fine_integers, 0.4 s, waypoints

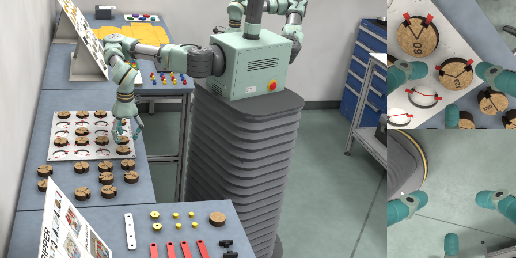R 431 -237 179, 0 0 -100, 27 -96 0, 59, tips 0 -38 147, 33 19 147, -33 19 146. L 87 490 72, -1 0 -100, -54 -84 0, 59, tips 0 37 146, 32 -18 146, -33 -18 146. Base. Camera -1297 1137 932, 73 -50 -47, -53 -84 8
43144,-23680,17892,-31108,-4288,-15,5922,0,-3752,14683,3255,1915,14651,-3253,1873,14644,8738,49029,7151,-30159,8779,87,5862,0,3738,14626,3235,-1819,14613,-3262,-1836,14626,0,0,0

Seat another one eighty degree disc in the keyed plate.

43143,-23660,17924,-31119,-4284,-16,5929,0,-3750,14688,3187,1860,14646,-3185,1850,14642,-228,51701,6122,-30399,8003,68,5875,0,3748,14623,3249,-1840,14608,-3297,-1840,14626,-3,-1,-4
